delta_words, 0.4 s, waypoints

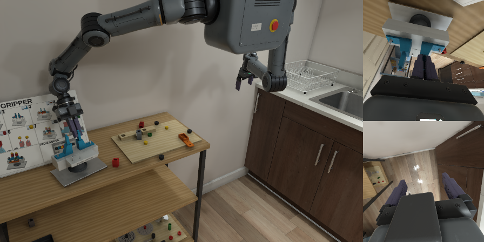R 423 611 1676, 3 95 31, 82 -21 54, 94. L -410 614 1011, 36 86 -36, 70 0 71, 9. Base. Camera 775, 2 47 88, 100 -4 0

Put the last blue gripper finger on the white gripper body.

R right 0 L left 1 open 15 B500500500
